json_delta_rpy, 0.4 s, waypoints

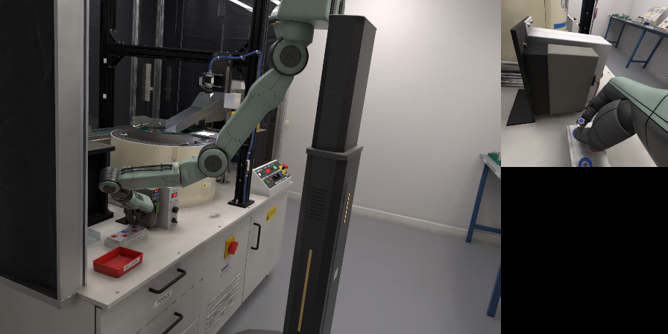R 571 117 63, 35 -21 -91, -49 -87 1, 0, tips 19 45 148, 22 67 150, 8 53 81, -13 50 71. Base. Camera -388 1190 638, 41 -88 -23, -89 -44 10

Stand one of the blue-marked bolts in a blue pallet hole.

{"arm": {"position": {"x": -0.6, "y": -0.2, "z": -8.5}, "thumb": {"thumb_x": 0.9, "thumb_y": 4.9, "thumb_z": -1.5}, "index": {"index_x": 0.8, "index_y": -5.2, "index_z": -1.6}, "middle": {"middle_x": 0.0, "middle_y": 0.2, "middle_z": 0.1}, "ring": {"ring_x": 0.0, "ring_y": -0.2, "ring_z": -0.5}}}
